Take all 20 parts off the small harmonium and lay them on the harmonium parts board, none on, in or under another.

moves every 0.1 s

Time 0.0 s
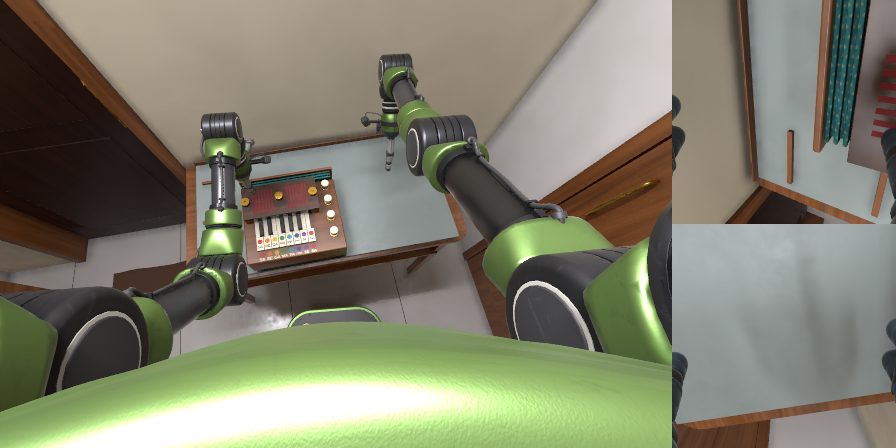C569 R536698393500600500492500600126t500425646i512574647m488574647e543611329 L431697372496588548507548412126t500575645i512426647m488426647e439648275

R500498497 L500499499
R500495497e500493503 L500496499
R500488497e500486503 L500489499e500489502
R500479497e500479502 L500480499e500481502
R500471497e500475500 L500472499e500474503
R501468497e500472500 L500469498e500471503
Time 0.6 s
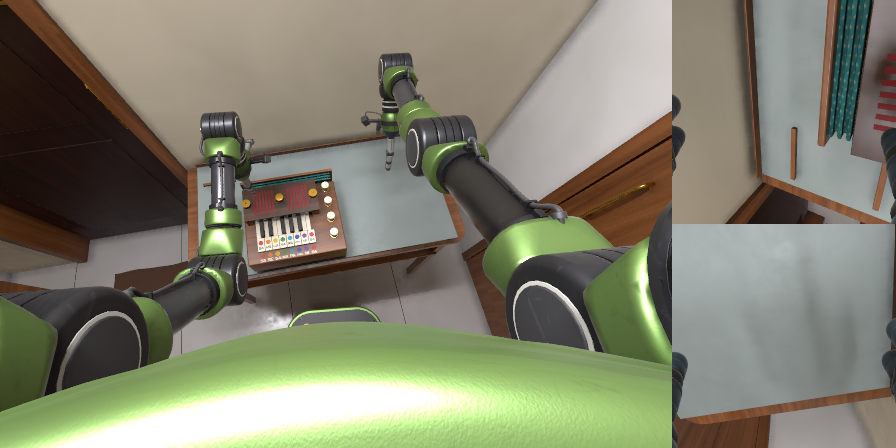C569 R535697393500600500492500600126t500425646i512574647m488574647e543610329 L431697372496588548507548412126t500575645i512426647m488426647e439647275

R501471496e500466503 L500472498e500470502
R501480496e500471505 L500481499e500477502
hold
hold
hold
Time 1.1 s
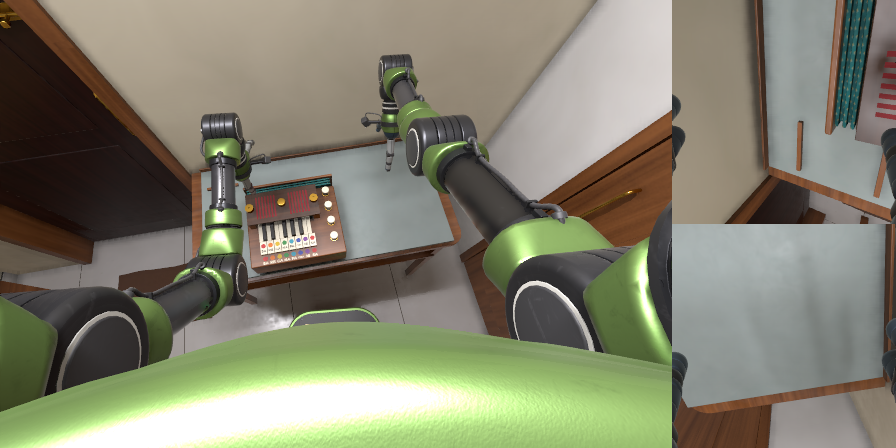C569 R536698392500600500492500600126t500425646i512574647m488574647e543611329 L431697373496588548507548412126t500575645i512426647m488426647e439648275

hold
hold
R500498497
Rt500501500i500499500m500499500 Lt500498500i500502500m500502500
R498499498502504500500t500510500i500490500m500490500 L501499499501505501500t500490500i500510500m500510500
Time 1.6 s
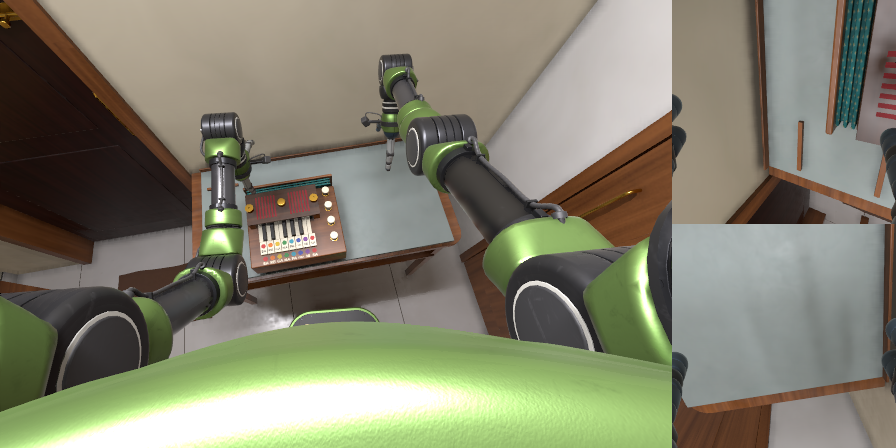C569 R536698393500600500492500600126t500426646i512573647m488573647e543611329 L431697373496588548507548412126t500574646i512428647m488428647e439648275

R494500500503511499500t500512500i500488500m500488500 L502499501502512502500t500488500i500512500m500512500
R489503501506522498500t500511499i500489499m500489499 L504500503503524504500t500489500i500511500m500511500
R484505501508532496500t500510499i500490499m500490499 L506501504505536506500t500489500i500511500m500511500
R483508498509540495500t500511500i500489500m500489500 L511502503505545508500t500489500i500511500m500511500
R483508494508545494500t500512500i500488500m500488500 L514503501504551509500t500489500i500511500m500511500
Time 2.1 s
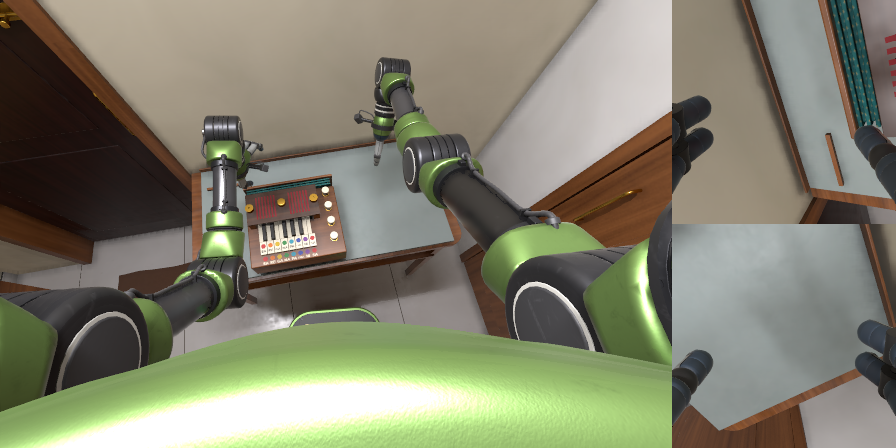C569 R531699394505600507520492598095t500443645i512555646m488555646e543618324 L433698374508586551477551417094t500557646i512445647m488445647e439648274

R485508490507547494500t500512500i500488500m500488500 L518504497503554510500t500489500i500511500m500511500
R486507487506549494500t500512500i500488500m500488500 L519504493502556510500t500489500i500511500m500511500
R488507484505549494500t500512500i500488500m500488500 L521506489501557511500t500489500i500511500m500511500
R489506480504550495500t500512500i500488500m500488500 L522507487500558511500t500489500i500512500m500512500
R489506476503550495500t500512500i500488500m500488500 L522508486499558512500t500489500i500512500m500512500
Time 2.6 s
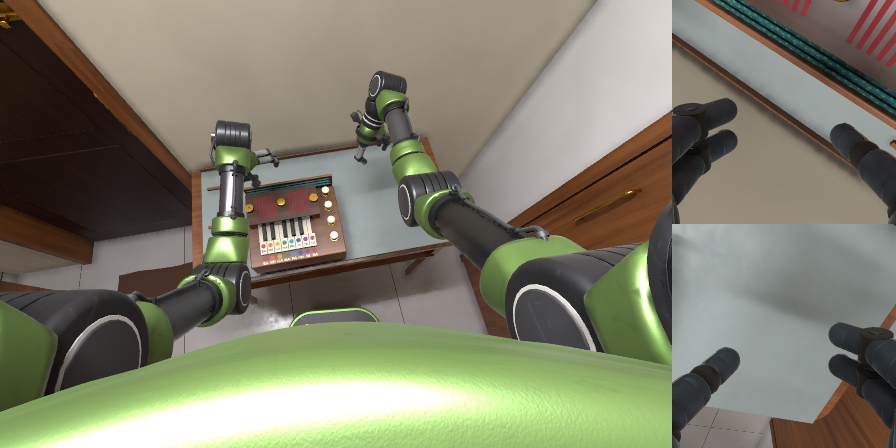C569 R526703389520598506577480560055t500463646i512536647m488536647e542630312 L442700372532588536418545464058t500538646i512463647m488463647e441649271

R489506473502551496500t500504500i500497500m500497500 L520509485499558512500t500496500i500503500m500503500
R489506471502551497500t500501500i500499500m500499500 L519508485499558513500t500490498i500508499m500508499
R488505470502551499500t500504499i500497499m500497499 L518508485500558514500t500495500i500505500m500505500
R487505471503551500500t500516496i500488498m500488498 L518507486500558515500t500490497i500509498m500509498
R486504472504551502500t500504500i500496500m500496500 L518507487501557515500t500500501i500501500m500501500
